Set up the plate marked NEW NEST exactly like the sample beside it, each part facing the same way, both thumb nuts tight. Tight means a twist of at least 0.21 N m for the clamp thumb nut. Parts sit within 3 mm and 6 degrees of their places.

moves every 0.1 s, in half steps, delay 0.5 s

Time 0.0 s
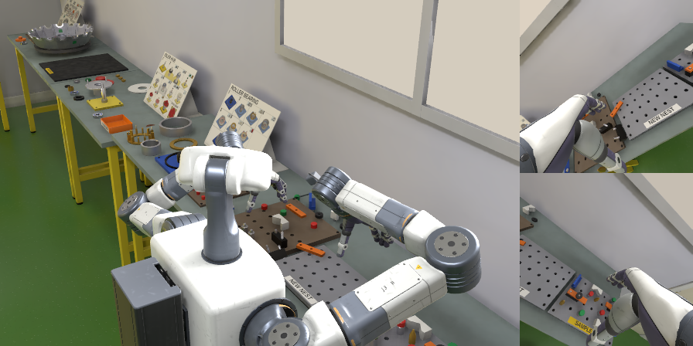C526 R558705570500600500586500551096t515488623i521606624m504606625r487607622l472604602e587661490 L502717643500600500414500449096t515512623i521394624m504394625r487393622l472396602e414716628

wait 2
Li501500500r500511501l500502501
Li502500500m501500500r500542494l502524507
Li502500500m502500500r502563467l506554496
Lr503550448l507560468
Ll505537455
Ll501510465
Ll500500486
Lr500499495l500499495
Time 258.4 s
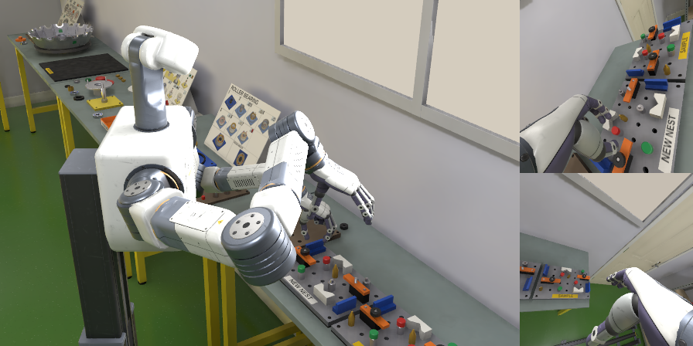C526 R540666540500600500600500501096t515488623i521606624m504606625r487607622l472604602e499633459 L538746647502600499401502517039t515480625i524426625m506426625r490460566l478461560e443719685

L458514611500518500500e456442525
L458514611500518500500e464456515
L456514611500518500500e468484499
L456512611500520500500e476498494
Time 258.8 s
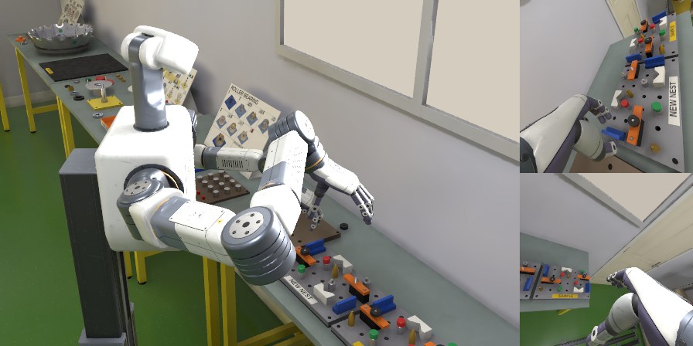C526 R540666540500600500600500501096t515488623i521606624m504606625r487607622l472604602e499633459 L529749671502600499405502531039t515480625i524426625m506426625r490460566l478461560e426699701

L456514611500520500500e488504494
L458512611500520500500
L458514611500520500500
L460514609500520500500
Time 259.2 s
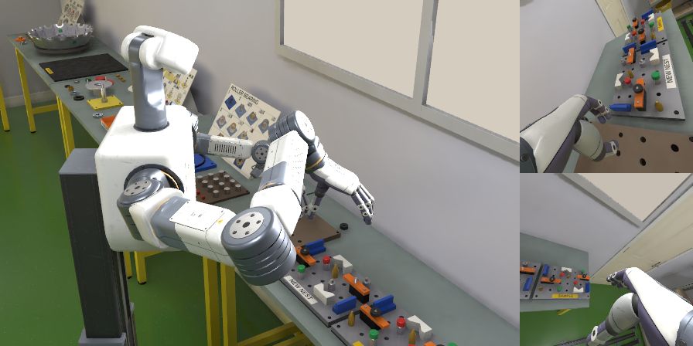C526 R540666540500600500600500501096t515488623i521606624m504606625r487607622l472604602e499633459 L520751693502600499409502542039t515480625i524426625m506426625r490460566l478461560e418691704

L460518609502518500500
L458524609502518502500
L458532607502518502500
L464540595502518502500
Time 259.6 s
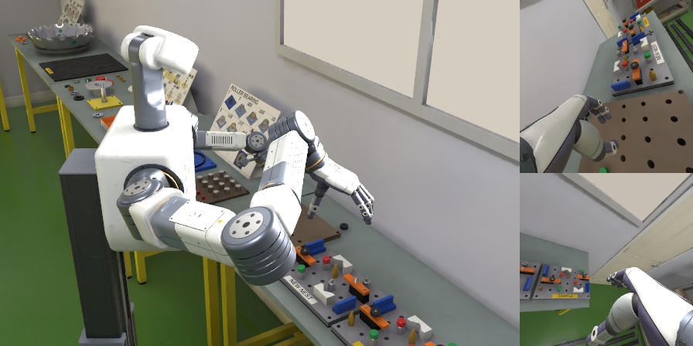C526 R540666540500600500600500501096t515488623i521606624m504606625r487607622l472604602e499633459 L512754714502600498415503553039t515480625i524426625m506426625r490460566l478461560e417692704

L473550571502516500500
L483548546502512500500
L492538520
L498522506
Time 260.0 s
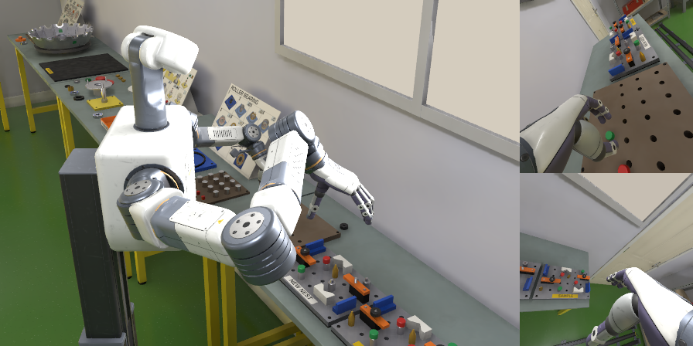C526 R540666540500600500600500501096t515488623i521606624m504606625r487607622l472604602e499633459 L504758735502600498423503563039t515480625i524426625m506426625r490460566l478461560e425692706

hold
L500504500
L500502500
hold
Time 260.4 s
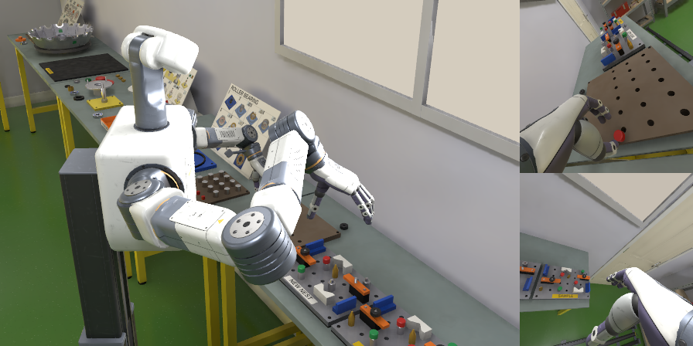C526 R540666540500600500600500501096t515488623i521606624m504606625r487607622l472604602e499633459 L500766745502600498428503569039t515480625i524426625m506426625r490460566l478461560e436693707

hold
hold
L500506500
L498514500500502500500t500496500i500504500m500504500
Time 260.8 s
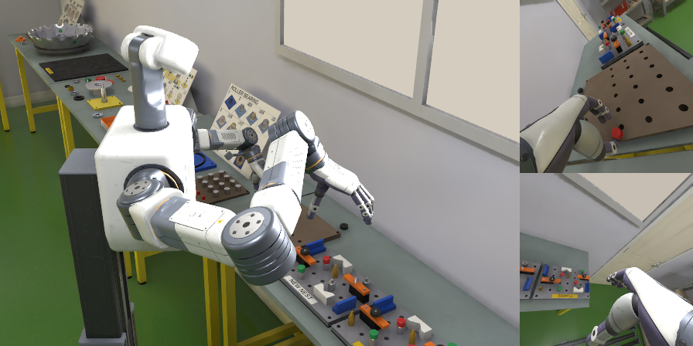C526 R540666540500600500600500501096t515488623i521606624m504606625r487607622l472604602e499633459 L500768745502600499428502569039t515480625i524426625m506426625r490460566l478461560e436694706

L498526500t500495499i500501500m500502499l501500499
L500532500t500495500i500503500m500504500l501500500
L502528500t500493500i500508500m500507500
L502520500t500497500i500502500m500502500l500499500
L500512500t500497500i500503500m500503500
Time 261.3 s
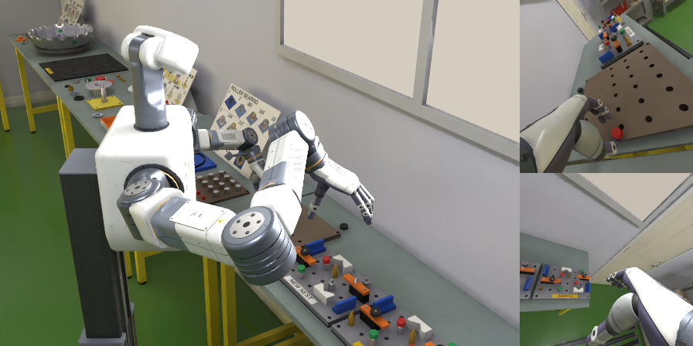C526 R540666540500600500600500501096t515488623i521606624m504606625r487607622l472604602e499633459 L500768745501600499428502569039t515480625i524426625m506426625r490460566l478461560e437694706

Lt500496500i500504500m500505500
L500502500i500504500m500504500
Lt500497500i500504500m500504500l500501500
Lt500498499i499500500m500501499
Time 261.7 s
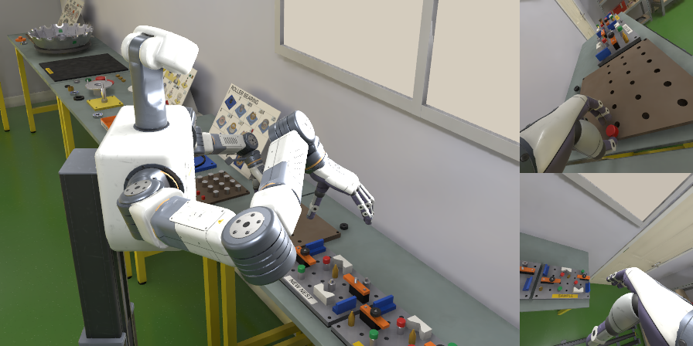C526 R540666540500600500600500501096t515488623i521606624m504606625r487607622l472604602e499633459 L500774745502600499429502570025t515473624i524433625m506433625r490460566l479461560e441697705

Lt500492497i499502499m500504498r500499498l500500498
Lt501487496i499505498m500506497r500500497l501500497
Lr500500497
Li500506499r500500497l501499497
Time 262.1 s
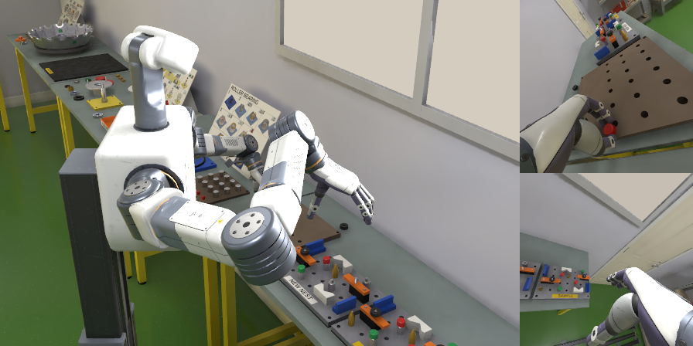C526 R540666540500600500600500501096t515488623i521606624m504606625r487607622l472604602e499633459 L500775745501600499429502570019t515470625i524436625m506436625r490460566l479460559e442697705

Lm499506498r500500497
Li499505499r500500497l500500498
Lt500488497i499505498m499507498r500500497l500500498
hold
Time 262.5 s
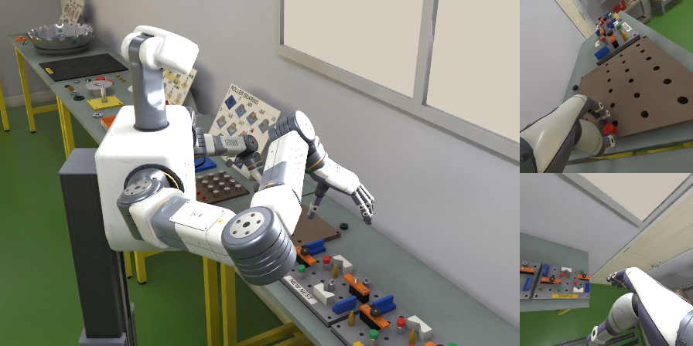C526 R540666540500600500600500501096t515488623i521606624m504606625r487607622l472604602e499633459 L500775745501600499429502570016t516468624i523437625m507437625r490460564l479461557e442697705

L500494500r500499497l500499498
L500484500
L504470492500498500500
L511454474500496500500r500499499l500499499e448478511
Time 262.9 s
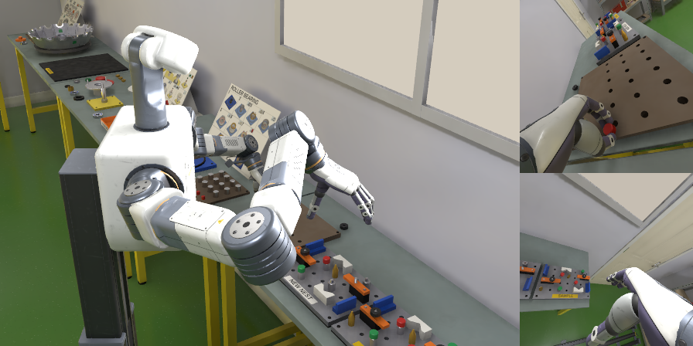C526 R540666540500600500600500501096t515488623i521606624m504606625r487607622l472604602e499633459 L500775745501600499429502570015t516467624i524438625m506437625r490460560l479460554e442697705

L521448446500496500500
L532452415500494500500
L540464393498494500500i499505499r499499499
L546472383498492500500
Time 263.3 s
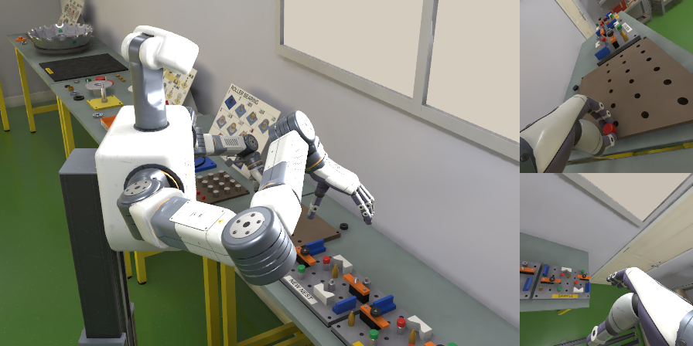C526 R540666540500600500600500501096t515488623i521606624m504606625r487607622l472604602e499633459 L500773745502600499429502570015t515467624i524438624m505437625r490459557l478459552e439696705

L548482383498494500500
L548488383500494500500e482502496
L546490383500494500500e492500498
L546490383500492498500e502500500
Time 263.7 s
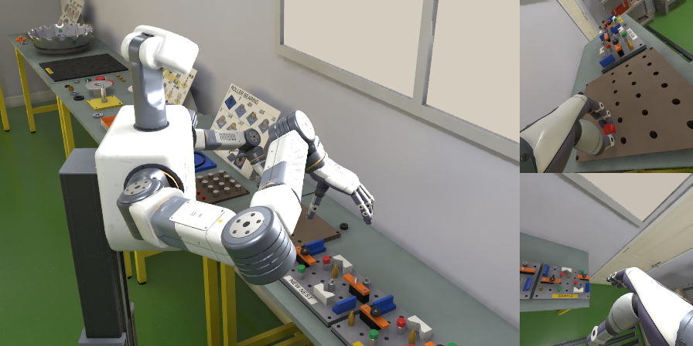C526 R540666540500600500600500501096t515488623i521606624m504606625r487607622l472604602e499633459 L505764733501600499426501567015t515467624i524438624m505437625r490458556l478458551e426693705

L548490381498492498500
L548490383498492500500
L548488383498494500500
L548490383500494500500
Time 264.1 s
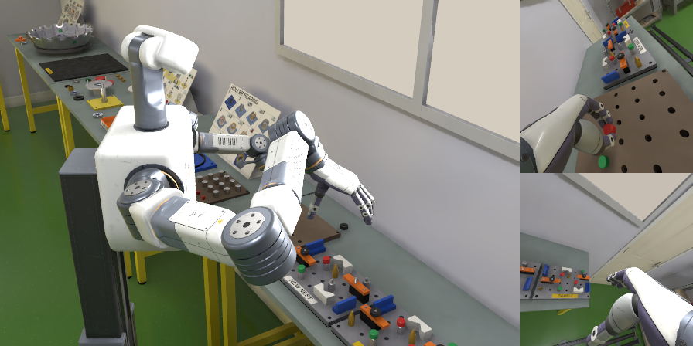C526 R540666540500600500600500501096t515488623i521606624m504606625r487607622l472604602e499633459 L514761711501600499423501564015t515467624i524438625m505437625r490458556l478458551e423693705

L546490383500492498500
L546490383500492498500t499489497r500499500
L546490383498492500500
L548490383498494500500e557568453
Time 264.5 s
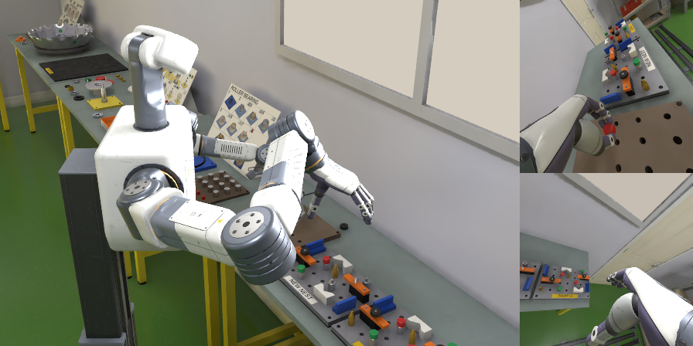C526 R540666540500600500600500501096t515488623i521606624m504606625r487607622l472604602e499633459 L523759689501600499420501560015t515467624i524438625m505437625r490458556l478458551e427694705

L548490383500494500500e561574441
L548492381500494500500t501490497i499503499m501507497
L546496385500492500500
L546504383500492500500
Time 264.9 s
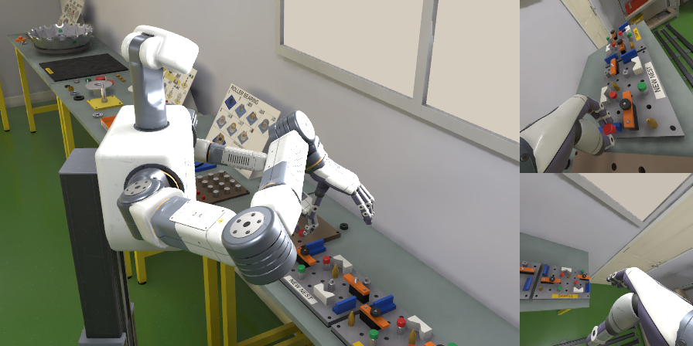C526 R540666540500600500600500501096t515488623i521606624m504606625r487607622l472604602e499633459 L532757666501600499418501557015t515468624i524438625m505437625r490457556l478458551e436702701

L540518397500494498500t500490497m500506498
L532532417500496498500
L519538450500496500500
L510532476
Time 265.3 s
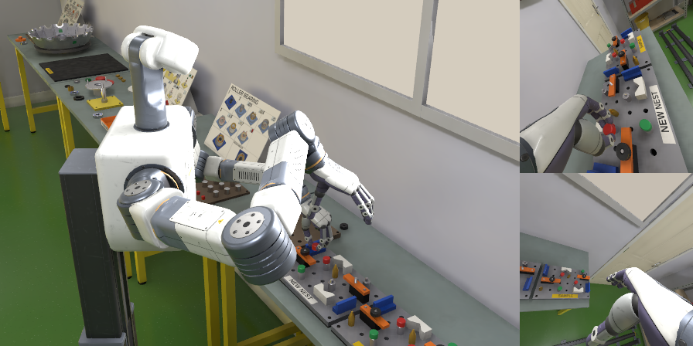C526 R540666540500600500600500501096t515488623i521606624m504606625r487607622l472604602e499633459 L540756647501600499416501554015t514468624i524438625m506437625r490457556l478458551e445712693

L502520494
L500510502
hold
L500502500
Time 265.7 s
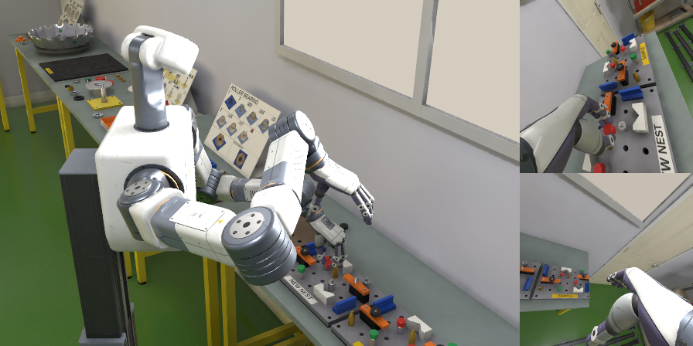C526 R540666540500600500600500501096t515488623i521606624m504606625r487607622l472604602e499633459 L548759625501600499413501550016t515468624i523438625m507437625r490457556l478458551e456723677

hold
hold
hold
L500506500
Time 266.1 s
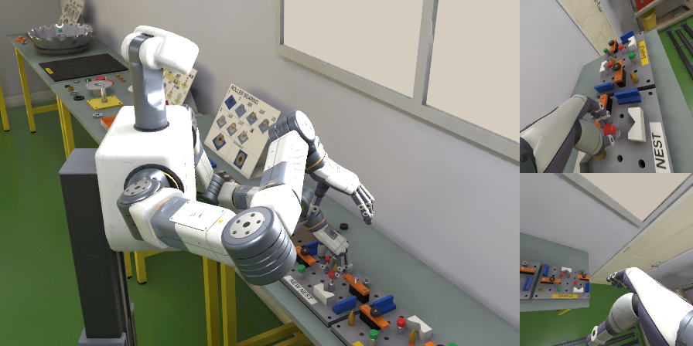C526 R540666540500600500600500501096t515488623i521606624m504606625r487607622l472604602e499633459 L549763624501600499413501549016t515468624i523438625m507437625r490457556l478458551e456724675

L500510500
L500514500
L500514500
L500514500
L500512500
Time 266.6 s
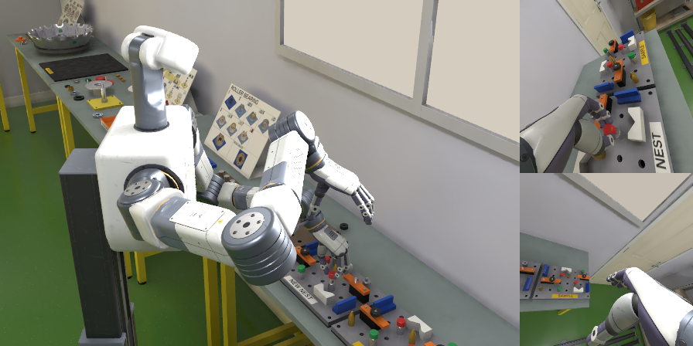C526 R540666540500600500600500501096t515488623i521606624m504606625r487607622l472604602e499633459 L549763624501600499413501549016t515468624i523438625m507437625r490457556l478458551e456724675

L500510500
L500510500t501490497m499507497
hold
L500504500
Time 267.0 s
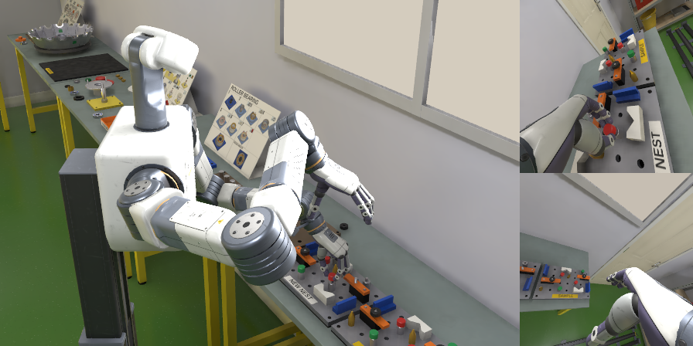C526 R540666540500600500600500501096t515488623i521606624m504606625r487607622l472604602e499633459 L549765624501600499413501549016t515468624i523438625m507437625r490457556l478458551e456724675

hold
Lt501488496i500504499m500507497
hold
hold
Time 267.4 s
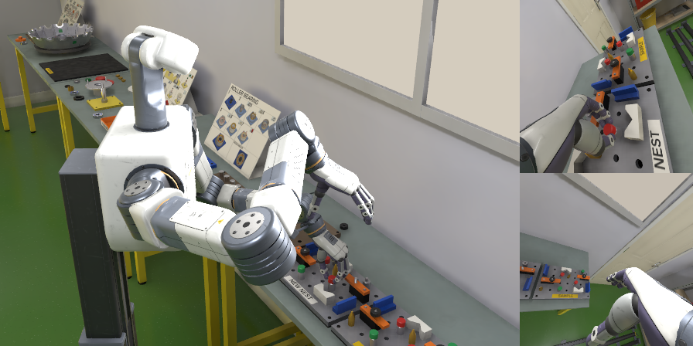C526 R540666540500600500600500501096t515488623i521606624m504606625r487607622l472604602e499633459 L549768624501600499413501549016t515468624i523438625m506437625r490457556l478458551e455725674

Lt500494499i499502500m500504499
L500500500t499500500i499500500m500500501
Lt500502500i500498500m500498500
Lt500504500i500496500m500496500
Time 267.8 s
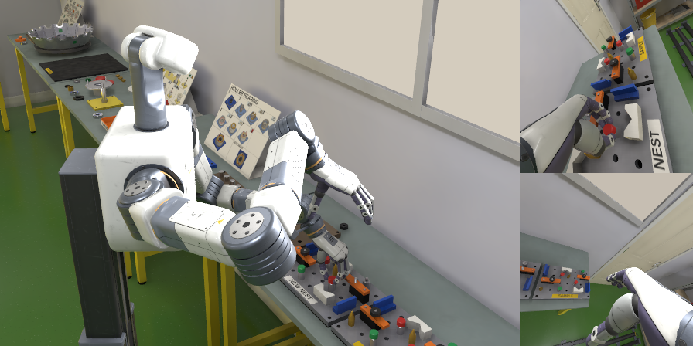C526 R540666540500600500600500501096t515488623i521606624m504606625r487607622l472604602e499633459 L549768624501600499413501549015t515468624i524438625m506437625r490457556l478458551e455725674

Lt500507500i500493500m500494499r500501502l500501501
Lr500500504l500501504
Li500497500r500501503l500501503
Lr500503504l501501505
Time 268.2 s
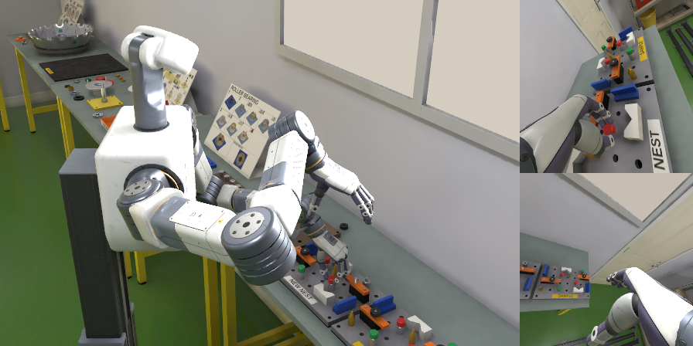C526 R540666540500600500600500501096t515488623i521606624m504606625r487607622l472604602e499633459 L549768624501600499413501549017t515469624i523437625m506436626r490457556l478458551e455725674

L500490502m501500501r500502504
L500476504r500502504l501501504
L494460524498502500500t500504500i500496500m500496500r500500502
L483456554498506500500m500496500r500500502
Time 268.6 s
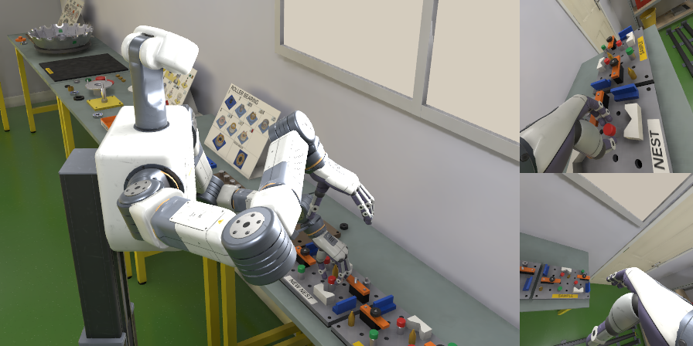C526 R540666540500600500600500501096t515488623i521606624m504606625r487607622l472604602e499633459 L549768624501600499413501549029t515475624i523431625m506431625r490458558l478459553e455725674

L474462586500506500500l500500501
L470472601500508500500r500500502e459452573
L468484609500508500500t500501500
L468494609500508500500
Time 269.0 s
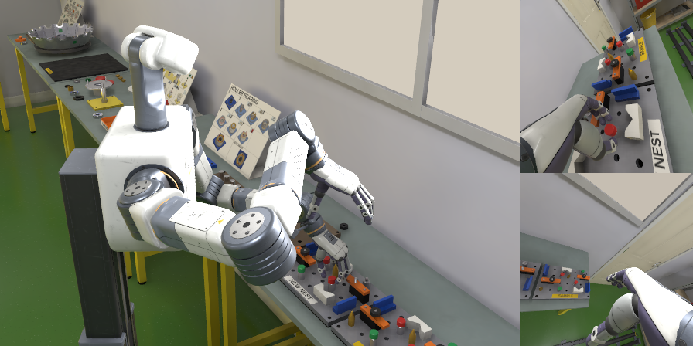C526 R540666540500600500600500501096t515488623i521606624m504606625r487607622l472604602e499633459 L549765624501600499413501549031t515476624i524430625m506430625r490460564l479461558e455724676

L470500611500506500500
L470502609500506500500
L468500611500506500500
L468500611500508500500e461444539
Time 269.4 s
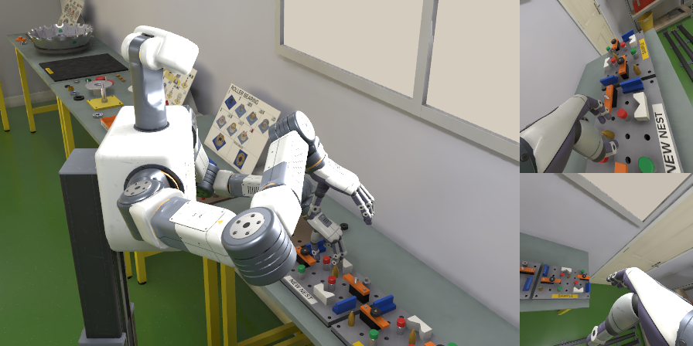C526 R540666540500600500600500501096t515488623i521606624m504606625r487607622l472604602e499633459 L544758640501600499415502553039t515480624i524426625m506426625r490460566l478461560e448715690

L468502611500508500500e465452529
L468502611500506500500e470462521
L468502611500506500500
L468502609500506502500
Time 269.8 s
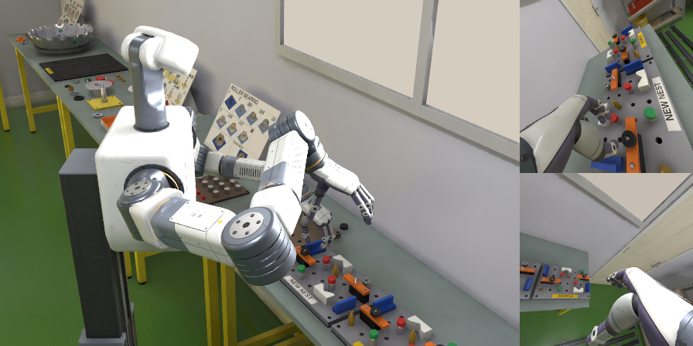C526 R540666540500600500600500501096t515488623i521606624m504606625r487607622l472604602e499633459 L538758661502600499418502557039t515480624i524426625m506426625r490460566l478461560e440703701

L468502609500508500500
L468502609500508500500
L468504611500508500500
L470504609502508502500
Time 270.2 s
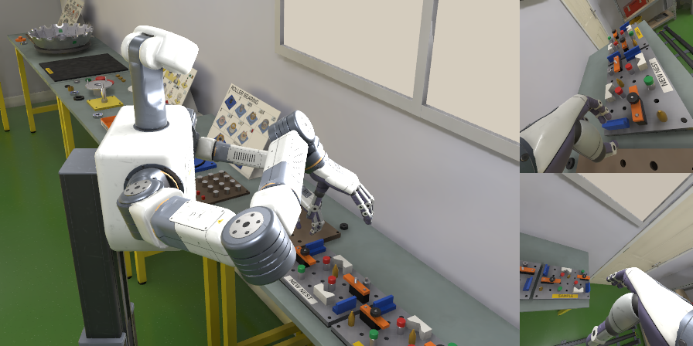C526 R540666540500600500600500501096t515488623i521606624m504606625r487607622l472604602e499633459 L533758680502600498420503560039t515480624i524426625m506426625r490460566l478461560e435696705

L470508609502506500500
L470512609502506500500
L470524597500506500500
L478536578500506502500
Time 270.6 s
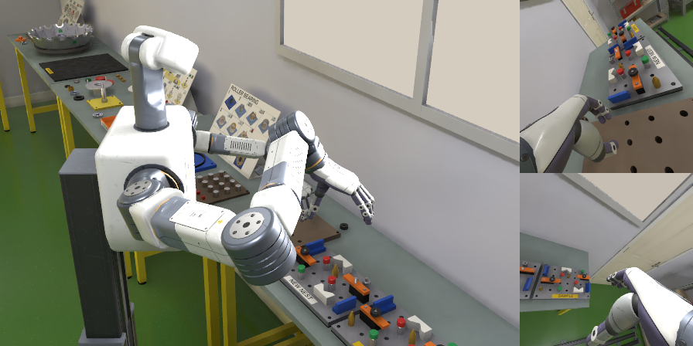C526 R540666540500600500600500501096t515488623i521606624m504606625r487607622l472604602e499633459 L526759704502600498423503564039t515480624i524426625m506426625r490460566l478461560e431692707

L485540550500506502500
L494534524
L498522506
hold
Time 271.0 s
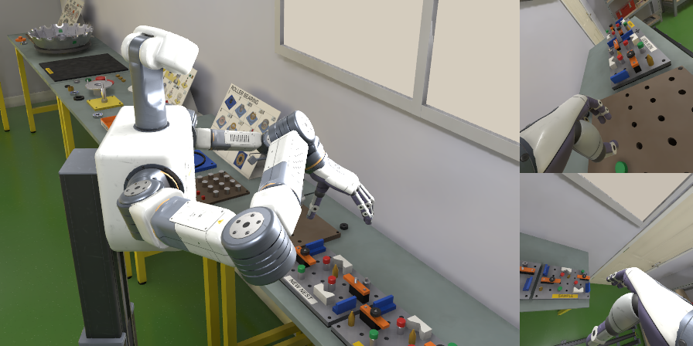C526 R540666540500600500600500501096t515488623i521606624m504606625r487607622l472604602e499633459 L520760722502600498426503567039t515480624i524426625m506426625r490460566l478461560e434692707

L500502500
hold
hold
hold
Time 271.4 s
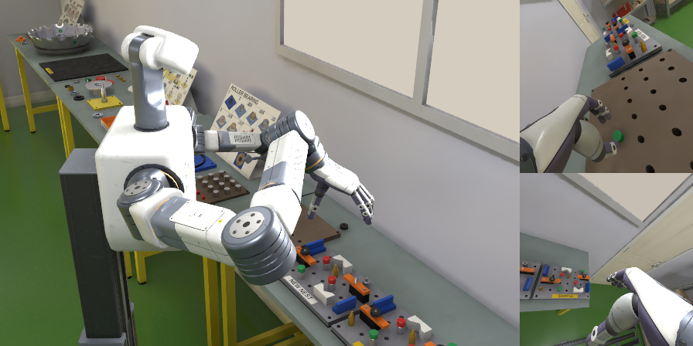C526 R540666540500600500600500501096t515488623i521606624m504606625r487607622l472604602e499633459 L517767733501600497428503570039t515480624i524426625m506426625r490460566l478461560e442695706

hold
hold
L500502504502500500500
L498506506
L500510506
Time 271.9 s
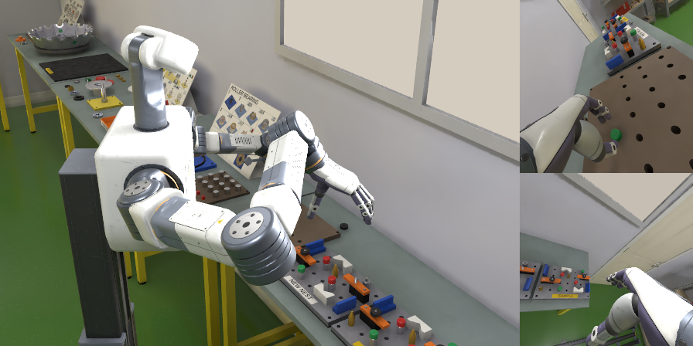C526 R540666540500600500600500501096t515488623i521606624m504606625r487607622l472604602e499633459 L517768733501600498428502570039t515480624i524426625m506426625r490460566l478461560e442695706

L500512502t500496500i500504500m500504500
L502520500i500501500m500502500r500499499
L500530500t500496500i500503500m500504500r500499500
L500530498502500500500t500490500i500510500m500505500
L500520500m500505500
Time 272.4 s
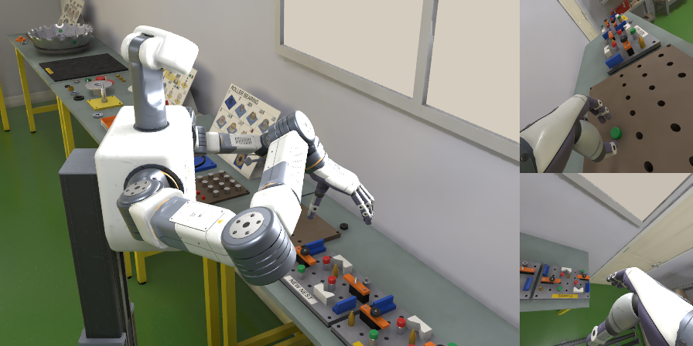C526 R540666540500600500600500501096t515488623i521606624m504606625r487607622l472604602e499633459 L517769734501600499428502570039t515480624i524426625m506426625r490460566l478461560e443696706

L500510500t500496500i500505500m500505500
L500506500t500498500i500503500m500505500
L500504500i500501500m500501500
Lt501493498i499503499m500502498r500500498l500500498
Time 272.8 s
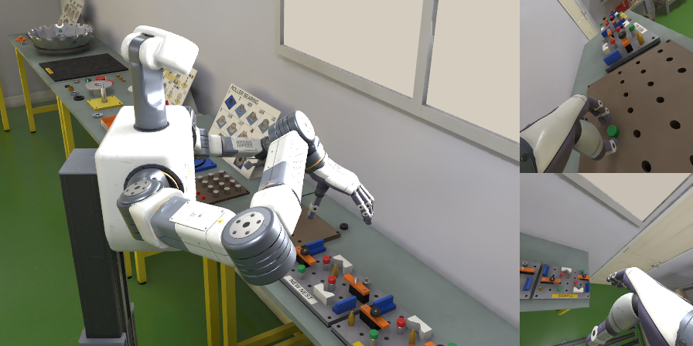C526 R540666540500600500600500501096t515488623i521606624m504606625r487607622l472604602e499633459 L517773734501600499428502570031t515476624i524429625m506430625r490460566l478461560e445697704

Lt501490497i499504499m500503498r500500497l501500497
hold
Li500505499m500505499r500500497l501499497
Lr500500497
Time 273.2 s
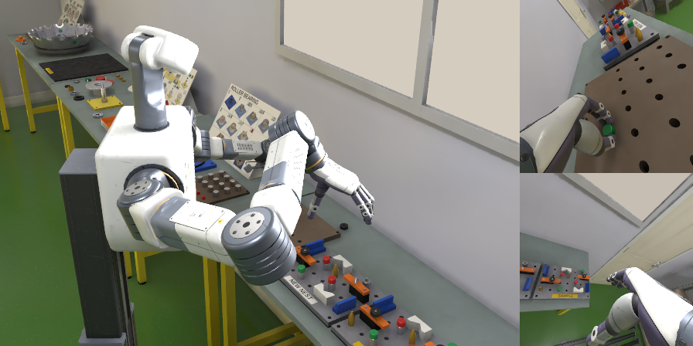C526 R540666540500600500600500501096t515488623i521606624m504606625r487607622l472604602e499633459 L517775734501600500428501570018t515470625i524438625m506435626r490459566l478461560e446699704

Ll500500498
Lr500500497l500500498
hold
L500494500r500499497l500499498
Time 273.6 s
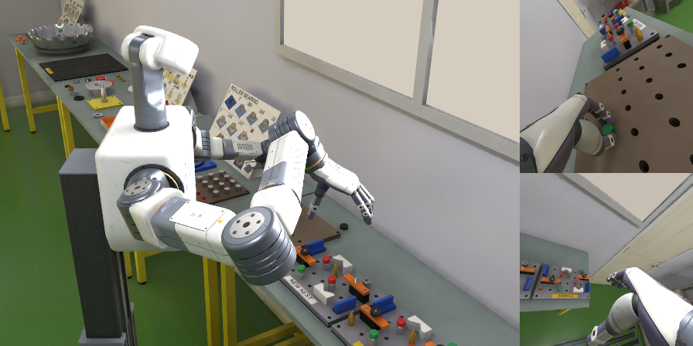C526 R540666540500600500600500501096t515488623i521606624m504606625r487607622l472604602e499633459 L517775734501600500428501570016t515468624i523438625m506435625r490460563l479461556e446699704

L500484500500498500500
L504470490500496500500
L513454474500490500500r500499498l500499498e458476515
L527448449500486500500e452474515
L539454425500482500500e456480511
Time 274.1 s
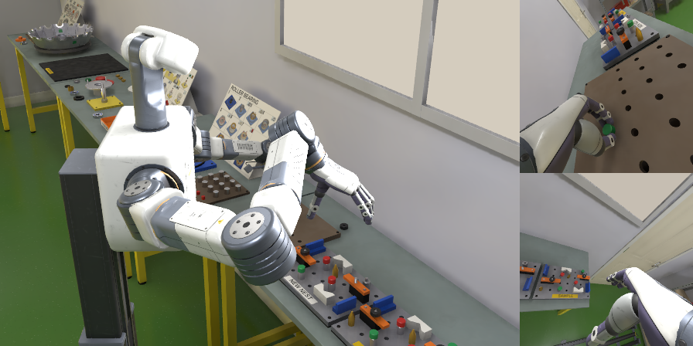C526 R540666540500600500600500501096t515488623i521606624m504606625r487607622l472604602e499633459 L517775734501600500428501570016t515468624i524439625m506436625r490460559l479460554e446699704

L548466405498482500500e468490503
L554476397498480498500
L556482395500480498500
L556488395500478500500t500491497i499505498r499499500
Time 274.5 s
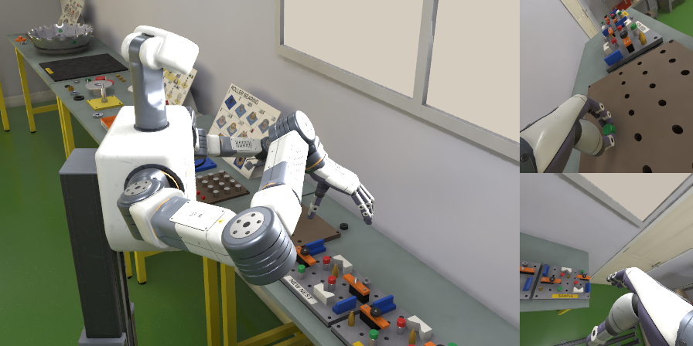C526 R540666540500600500600500501096t515488623i521606624m504606625r487607622l472604602e499633459 L519769731501600500425501567016t515468624i524439625m506436625r490458557l478459551e439695706

L554490395500478500500t500490497m500505498
L554490395498480500500t501489497m500506498
L554490395498480498500t501488497i499505499
L556490395500480498500
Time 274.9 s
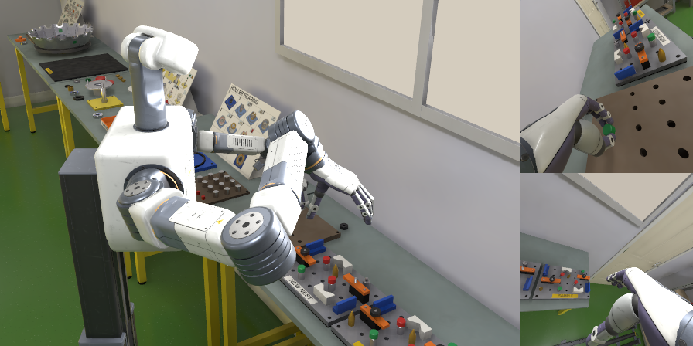C526 R540666540500600500600500501096t515488623i521606624m504606625r487607622l472604602e499633459 L527763716501600500419501558016t515468624i524439625m506436625r490458556l478458551e435693707

L556490393500478500500
L556490395500478500500t501489497i499506498
L556490395500478500500t501491497i499505498
L556490395500478500500
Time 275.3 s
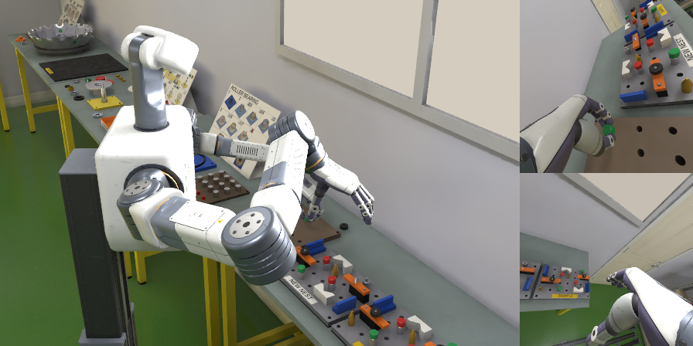C526 R540666540500600500600500501096t515488623i521606624m504606625r487607622l472604602e499633459 L538760693501600500411501545015t515468624i524440625m507436625r490457556l478458551e439696706

L554490397500480500500t501492498i499504499m499505498
L554490395500480500500t502491498
L556492393500480500500t502489497m499506498
L556492393500480498500i499505498m500505498
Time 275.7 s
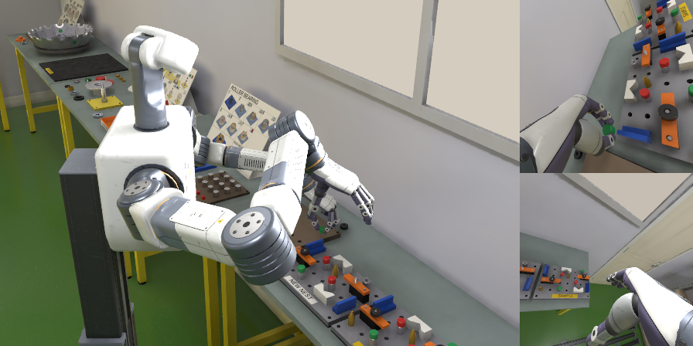C526 R540666540500600500600500501096t515488623i521606624m504606625r487607622l472604602e499633459 L548759676501600500406501534015t515467624i524440625m507435625r490457556l478458551e445702701

L556498395500480500500t501491497i499505498
L554504395500480500500
L550516405500480500500
L539530425502484498500t501489497
